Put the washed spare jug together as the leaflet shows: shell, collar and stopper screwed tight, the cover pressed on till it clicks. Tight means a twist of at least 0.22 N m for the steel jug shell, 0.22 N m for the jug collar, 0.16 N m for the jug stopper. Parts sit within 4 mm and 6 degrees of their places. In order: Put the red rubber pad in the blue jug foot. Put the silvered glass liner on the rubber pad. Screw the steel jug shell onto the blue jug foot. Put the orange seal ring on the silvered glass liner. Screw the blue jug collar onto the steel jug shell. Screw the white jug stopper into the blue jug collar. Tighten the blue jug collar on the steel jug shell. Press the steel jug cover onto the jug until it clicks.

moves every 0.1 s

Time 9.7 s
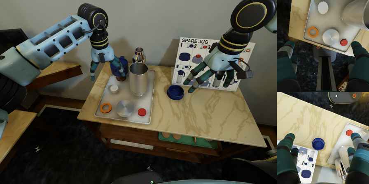C552 R562578318500600500402500481112t519434631i519566631m481566631r481434631e617521265 L469591345500600500598500519112t519566631i519434631m481434631r481566631e423551285 E489551

R499499499 L499499499
B500500497
B501499489
B503498478
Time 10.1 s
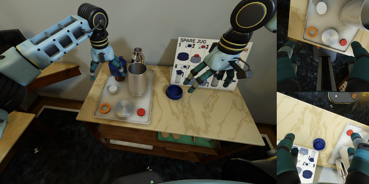C552 R562578318500600500402500481112t519434631i519566631m481566631r481434631e617521266 L469591345500600500598500519112t519566631i519434631m481434631r481566631e423551284 E489551

B504497467
R501500499 L501500499 B505496457
B505494448
B506493439
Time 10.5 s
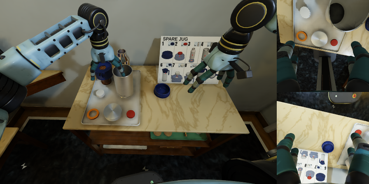C552 R562578318500600500402500481112t519434631i519566631m481566631r481434631e616521267 L469592345500600500598500519112t519566631i519434631m481434631r481566631e422550282 E489551

B507493432
B508493426
B508492422
B509491419
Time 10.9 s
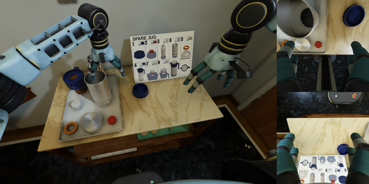C552 R562578318500600500402500481112t519434631i519566631m481566631r481434631e616521267 L469592345500600499598500519112t519566631i519434631m481434631r481566631e421551282 E489551

B509491417
B509492417
B508492420
B508492424
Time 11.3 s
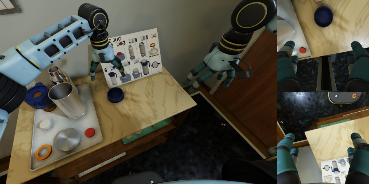C552 R562578318500600500402500481112t519434631i519566631m481566631r481434631e615521267 L469591345500600499598500519112t519566631i519434631m481434631r481566631e421550282 E489551

B508492428
B507493434
B506494442
B505495451
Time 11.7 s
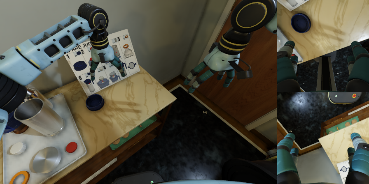C552 R562578318500600500402500481112t519434631i519566631m481566631r481434631e616521266 L469591345500600499598501519112t519566631i519434631m481434631r481566631e421551283 E489551

B504496461
B503497471
B502499482
hold
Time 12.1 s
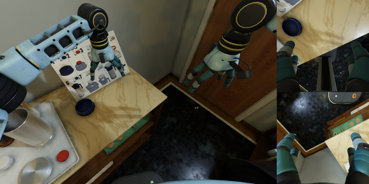C552 R561578318500600500402500481112t519434631i519566631m481566631r481434631e617521265 L469591345500600500598501519112t519566631i519434631m481434631r481566631e422551284 E489551

hold
hold
hold
hold
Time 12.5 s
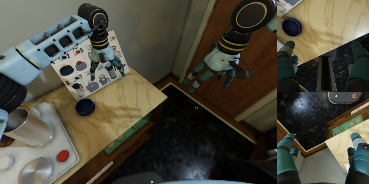C552 R562578318500600500402500481112t519434631i519566631m481566631r481434631e617521265 L469591345500600500598500519112t519566631i519434631m481434631r481566631e423551285 E489551

E503500
E520498
E551496
E586493
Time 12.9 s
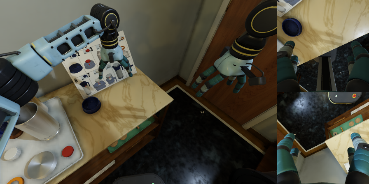C551 R571578311500600500400500492112t519434631i519566631m481566631r481434631e621521252 L482592348500600500600500508112t519566631i519434631m481434631r481566631e430551293 E495551

E614491
E627490
E622491
E599493
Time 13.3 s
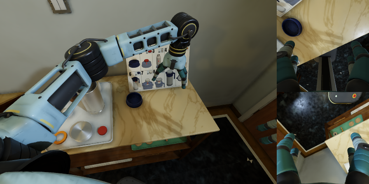C549 R604579267500600500409500541112t519434631i519566631m481566631r481434631e618522191 L544593342500600500591500459112t519566631i519434631m481434631r481566631e471552320 E525549

E564495
hold
hold
hold
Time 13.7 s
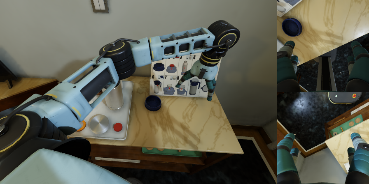C548 R609580250500600500417500555112t519434631i519566631m481566631r481434631e611523173 L562593334500600500583500445112t519566631i519434631m481434631r481566631e487552324 E534548

hold
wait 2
L494501499500497500500t500495500i500505500m500505500r500495500
L489503498500494500500t500488500i500512500m500512500r500488500
L481506497500490500500t500488500i500512500m500512500r500488500
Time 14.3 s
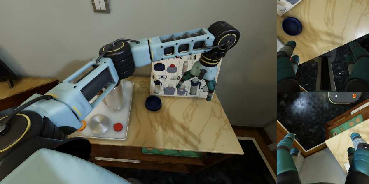C548 R609580250500600500417500556112t519434631i519566631m481566631r481434631e611523172 L561593334499600500585500447106t519560631i519439631m481439631r481561631e486552324 E534548

L475508497500487500500t500489500i500511500m500511500r500489500
L469510496500483500500t500489500i500511500m500511500r500489500
L464511496500480500500t500489500i500511500m500511500r500489500
L461512495499477500500t500489500i500511500m500511500r500489500
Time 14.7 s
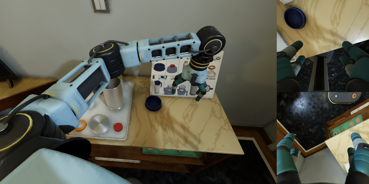C548 R609580250500600500417500556112t519434631i519566631m481566631r481434631e611523172 L552596333500600501593500463077t519546631i519452631m481452631r481548631e476555328 E534548

L459513495499476500500t500490500i500511500m500511500r500489500
L459512494499476500500t500496500i500504500m500504500r500496500
L459512494499476501500t500497500i500504500m500504500r500496500
L459513493499476501500t500497500i500504500m500504500r500496500
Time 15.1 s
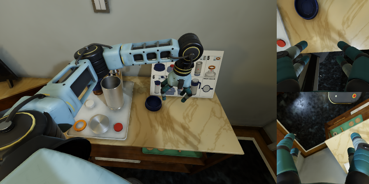C548 R609580250500600500417500556112t519434631i519566631m481566631r481434631e611523172 L539601331501600500599499489061t519538631i519461631m481461631r481539631e463559331 E534548

L459514493499476501500t500491498i500514498m500514498r500486498
L460514493500476501500t500496499i500505499m500505499r500495499
L460514493499476501500t500502500i500499500m500499500r500501500
L461514494499476500500
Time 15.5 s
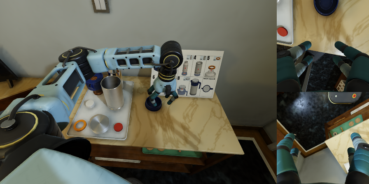C548 R609580250500600500417500556112t519434631i519566631m481566631r481434631e611523172 L526606329500600500598500517049t519533630i519468631m481468631r481532631e450561330 E534548

L461514494499476500500
L461513494500477500500
L460513493500477501500
L460513494500477501500
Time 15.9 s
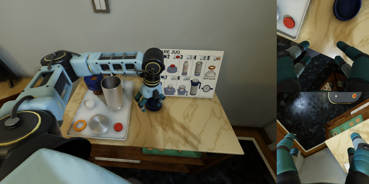C548 R609580250500600500417500556112t519434631i519566631m481566631r481434631e611523172 L513610327501600500590499543055t519536631i519464631m481465631r481536631e436563327 E534548

L460513494499476501500
L459513494499476501500
L459512494499476500500
L459514494500476500500
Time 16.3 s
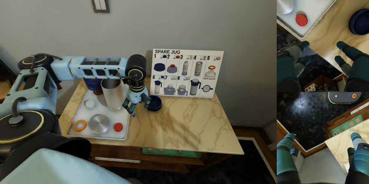C548 R609580250500600500417500556112t519434631i519566631m481566631r481434631e611523173 L500615325501600500574500567055t519536631i519464631m481464631r481536631e423562322 E534548

L460515494500476501500
L461517494500477501500
L462519493499477501500
L463521494499477500500
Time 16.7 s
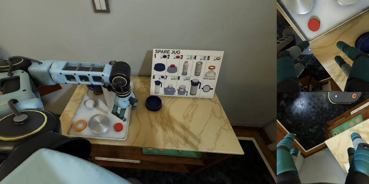C548 R609580250500600500417500556112t519434631i519566631m481566631r481434631e611522173 L487621323500600500553500585055t519536631i519464631m481464631r481536631e411559313 E534548

L465523494500476500500
L471528495500476500500
L478532496500477500500
L487533498500479500500
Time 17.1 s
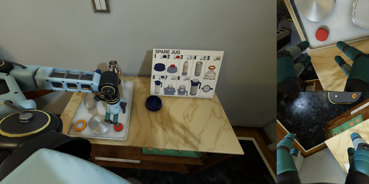C548 R609580250500600500417500556112t519434631i519566631m481566631r481434631e611522173 L477630322501600500528500596055t519536631i519464631m481464631r481536631e404556307 E534548

L494530498500482500500
L498524498500486500500
L499517498500490500500
L499510499500494500500
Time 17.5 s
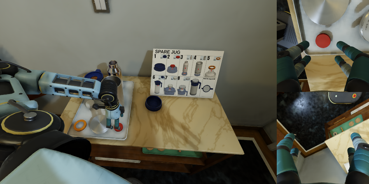C548 R609580250500600500417500556112t519434631i519566631m481566631r481434631e611522173 L475639321500600500510500600055t519536631i519464631m481464631r481536631e404558307 E534548

hold
L500501499
hold
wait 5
L500501499
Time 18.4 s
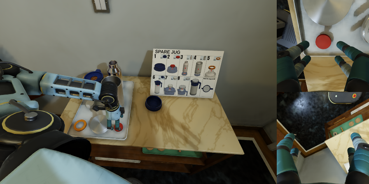C548 R609580250500600500417500556112t519434631i519566631m481566631r481434631e611522173 L475640321501600500507500600055t519536631i519464631m481464631r481536631e404558307 E534548

L500504499
L499508500
L499511500
L499515500
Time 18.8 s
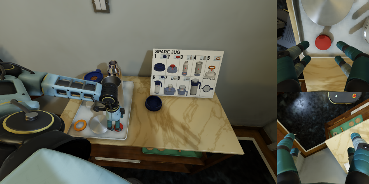C548 R609580250500600500417500556112t519434631i519566631m481566631r481434631e611522173 L475642321501600500507500600055t519536631i519464631m481464631r481536631e405559308 E534548

L499518499
L499520499
L499520500
L500518500
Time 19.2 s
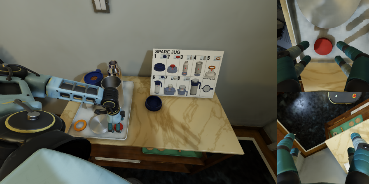C548 R609580250500600500417500556112t519434631i519566631m481566631r481434631e611522173 L475649321501600499507501600055t519536631i519464631m481464631r481536631e406561309 E534548

L500515499
L500511499
L500508499
hold
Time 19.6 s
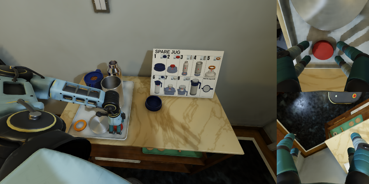C548 R609580250500600500417500556112t519434631i519566631m481566631r481434631e611522173 L475653321501600499507501600055t519536631i519464631m481464631r481536631e408563310 E534548

hold
L499500500
hold
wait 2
Lt500495500i500505500m500505500r500495500
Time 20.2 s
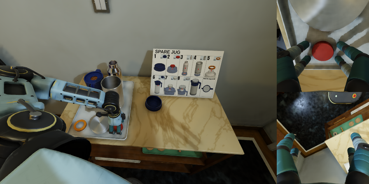C548 R609580250500600500417500556112t519434631i519566631m481566631r481434631e611522173 L475654321501600500507500600055t519536631i519464631m481464631r481536631e408563310 E534548

hold
Lt500495500i500505500m500505500r500495500
Lt500495500i500505500m500505500r500495500
Lt500495500i500505500m500505500r500495500
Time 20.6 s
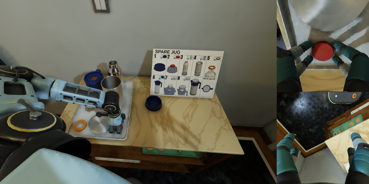C548 R609580250500600500417500556112t519434631i519566631m481566631r481434631e611522173 L475654321501600500507500600043t519529631i519470631m481470631r481530631e408563310 E534548

Lt500495500i500505500m500505500r500495500
Lt500495500i500505500m500505500r500495500
Lt500495500i500506500m500506500r500494500
Lt500495500i500506500m500506500r500494500
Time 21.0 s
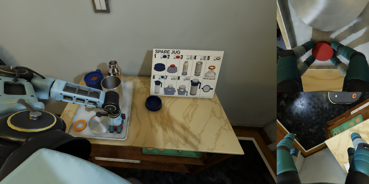C548 R609580250500600500417500556112t519434631i519566631m481566631r481434631e611522173 L475654321501600500507500600031t519523631i519476631m481475632r481525631e408563310 E534548

Lt500495500i500506500m500501500r500499500
Lt500498500i500503499m500504499r500496499
Lt500495498i500509497m500511497r500490497
Lt500492497i500513495m500514495r500486495
L500500499i500512496m500513496r500487496
Lt500493498
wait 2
L499496499
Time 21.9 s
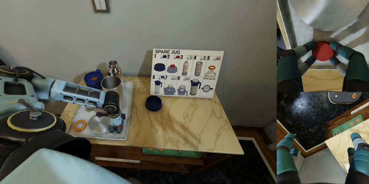C548 R609580250500600500417500556112t519434631i519566631m481566631r481434631e611522173 L475654321501600500507500600027t519521631i519479631m481477631r481523631e408564310 E534548

L500493499
L500490499
L500490499
L500493499
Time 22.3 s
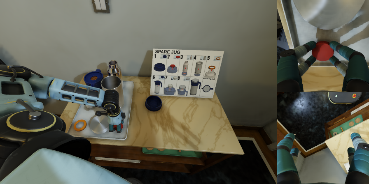C548 R609580250500600500417500556112t519434631i519566631m481566631r481434631e611522173 L475651321501600500507500600027t519521631i519479631m481477631r481523631e407562310 E534548

hold
hold
hold
L501495500
L503490502
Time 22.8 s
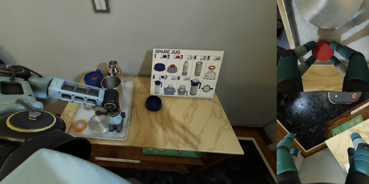C548 R609580250500600500417500556112t519434631i519566631m481566631r481434631e611522173 L475650321501600500507500600027t519521631i519479631m481477631r481523631e407562309 E534548

L506483504
L510480506
L517480512
L524483518
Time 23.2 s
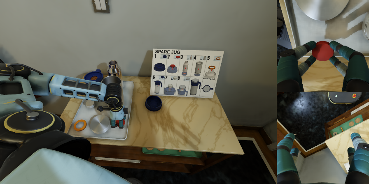C548 R609580250500600500417500556112t519434631i519566631m481566631r481434631e611522173 L479644324501600500507500600027t519521631i519479631m481477631r481523631e408562310 E534548

L529488523e524510519
L532493525e528511521
L534497525
L534500525
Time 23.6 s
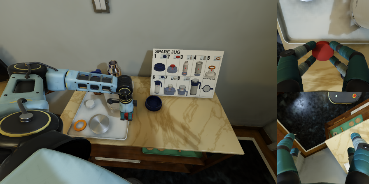C548 R609580250500600500417500556112t519434631i519566631m481566631r481434631e611522173 L490642333500600499507501600026t519521631i519479631m481477631r481523631e416565317 E534548

L534500526501500500500t500492498i500512496m500514496r500486496
L534499526t500491497i500514495m500516495r500485495
L534498526t499490497i500516495m500517495r500483495
L534498525
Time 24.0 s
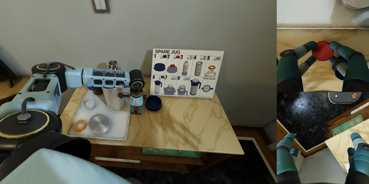C548 R609580250500600500417500556112t519434631i519566631m481566631r481434631e611522173 L501642342500600499507501600026t519521631i519479631m481477631r481523631e428570323 E534548

L534499525m500517494
L533500525
L533500525
L533500525
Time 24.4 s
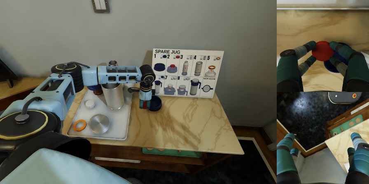C548 R609580250500600500417500556112t519434631i519566631m481566631r481434631e611522172 L513642351500600499507501600026t519521631i519479631m481477631r481522631e440572326 E534548

L533500525
L533501525
L529503523
L524506519
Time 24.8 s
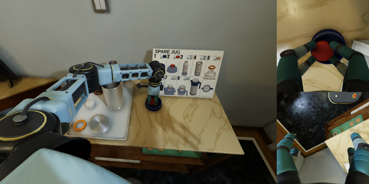C548 R609580250500600500417500556112t519434631i519566631m481566631r481434631e611522172 L523642359500600499507501600026t519521631i519479631m481477631r481522631e453574328 E534548

L515509512
L507510506
L501508501
Lt500492498i500513496m500515496r500486496
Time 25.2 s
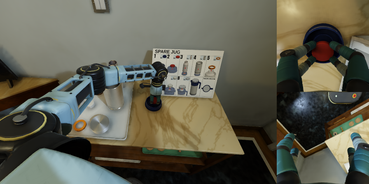C548 R609580249500600500417500556112t519434631i519566631m481566631r481434631e611523172 L526645361500600499507501600026t519521631i519479631m481477631r481522631e459575327 E534548

Lt500494498i500510497m500512496r500488496
hold
hold
L499501500
L499504500
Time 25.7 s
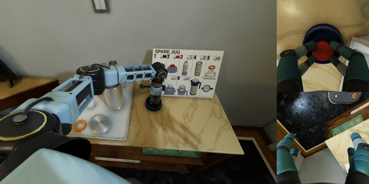C548 R609580250500600500417500556112t519434631i519566631m481566631r481434631e611522172 L526646361500600500507500600026t519521630i519479631m481477631r481523631e459575327 E534548

L499507500
L498509500
L498510500
L499511500
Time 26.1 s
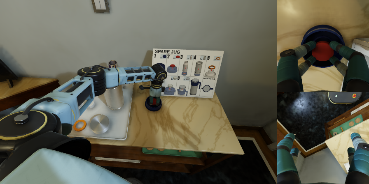C548 R609580250500600500417500556112t519434631i519566631m481566631r481434631e611522172 L526649362500600500507500600026t519521630i519479631m481477631r481523631e460577327 E534548

L500510500
L500508500
hold
hold
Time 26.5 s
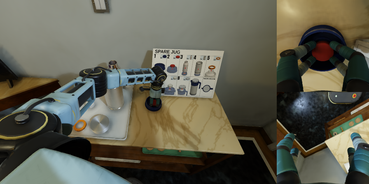C548 R609580249500600500417500556112t519434631i519566631m481566631r481434631e611522172 L526652362500600500507500600026t519521630i519479631m481477631r481523631e461578326 E534548

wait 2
Lt500497499i500505498m500506498r500494498
Lt500499500i500499500m500499500r500499500
Lt500502500i500498500m500498500r500502500
Lt500504500i500497500m500497500r500504500
hold
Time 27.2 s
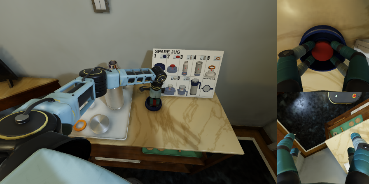C548 R609580250500600500417500556112t519434631i519566631m481566631r481434631e611522172 L526652362500600500507500600033t519524631i519475631m481474631r481525631e461578326 E534548

hold
Lm500498500
Lr500503500
Lm500498500
hold
Lr500503501
Lm500498500r500503501
Lr500504501
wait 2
L498500499
